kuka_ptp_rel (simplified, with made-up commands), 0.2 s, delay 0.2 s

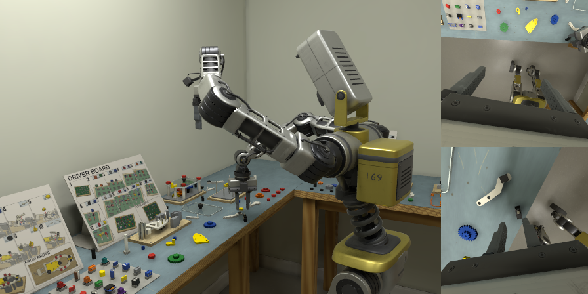R joints 97 11 -126 67 -68 62 92, 531 -86 67, 0 0 -100, -69 -72 0, 32. L joints 134 43 -97 86 -58 115 -133, 402 236 462, 0 0 -100, 0 -100 0, 110. Torso joints 446. Base. Camera -457 1187 629, 64 -74 -19, -76 -65 -2

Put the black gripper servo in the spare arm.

R: PTP_REL {A1 0.12, A2 0.24, A3 -0.08, A4 0.39, A5 -0.08, A6 -0.10, A7 0.11}
